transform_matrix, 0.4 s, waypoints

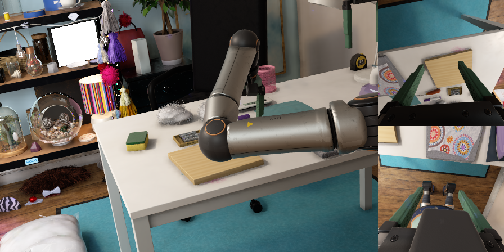R 410 1 1084, 0 0 -100, 0 -100 0, 80. L 453 337 918, 25 0 -97, 8 100 2, 77. Camera -686 781 1396, 90 -24 -36, -30 -95 -13
right matrix: 1.000 -0.001 0.001 0.410 -0.001 -1.000 -0.002 0.001 0.001 0.002 -1.000 1.084; gripper: 0.080
left matrix: -0.964 0.080 0.255 0.453 0.084 0.996 0.003 0.337 -0.253 0.024 -0.967 0.918; gripper: 0.077

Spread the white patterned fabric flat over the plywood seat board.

right matrix: 1.000 -0.001 0.000 0.394 -0.001 -1.000 0.000 -0.049 0.000 0.000 -1.000 1.084
left matrix: -0.947 0.253 0.196 0.473 0.255 0.967 -0.018 0.272 -0.194 0.033 -0.981 0.897; gripper: 0.062
